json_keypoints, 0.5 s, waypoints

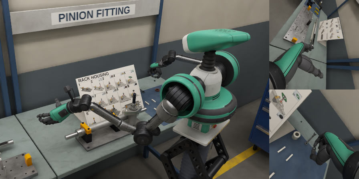R 497 -313 155, 2 -4 -100, 100 3 2, 3, tips 18 33 107, 18 58 108, 7 44 66, -10 41 60, -21 41 54. L 564 509 249, 94 -16 -30, -2 -90 44, 96, tips 15 12 123, 21 -106 124, 4 -106 125, -13 -107 122, -28 -104 102. Base. Camera -492 1260 1091, 51 -71 -49, -78 -62 8
{"right": {"points": [494.3, -308.2, 274.6, 485.1, -313.8, 154.5, 508.1, -313.0, 154.9], "thumb": [17.6, 33.0, 106.6], "index": [18.2, 58.4, 108.2], "middle": [6.6, 43.5, 66.3], "ring": [-9.5, 40.9, 59.5], "little": [-21.2, 40.6, 53.8]}, "left": {"points": [451.2, 528.8, 284.2, 563.3, 457.3, 274.1, 565.0, 561.5, 223.1], "thumb": [15.1, 12.0, 123.1], "index": [21.1, -105.7, 124.2], "middle": [4.0, -106.2, 125.3], "ring": [-12.5, -106.9, 121.5], "little": [-28.1, -104.4, 102.2]}, "base": [0.0, 0.0, 0.000]}

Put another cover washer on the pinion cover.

{"right": {"points": [433.2, -112.8, 339.8, 426.4, -126.9, 220.4, 446.7, -124.2, 220.7], "thumb": [17.7, 36.2, 105.1], "index": [18.4, 54.5, 106.3], "middle": [6.6, 43.5, 66.7], "ring": [-9.6, 40.5, 60.2], "little": [-20.8, 40.7, 53.6]}, "left": {"points": [451.6, 529.0, 284.0, 563.6, 457.5, 273.8, 565.4, 561.7, 222.8], "index": [21.1, -105.6, 124.2]}, "base": [0.0, -0.1, 0.000]}
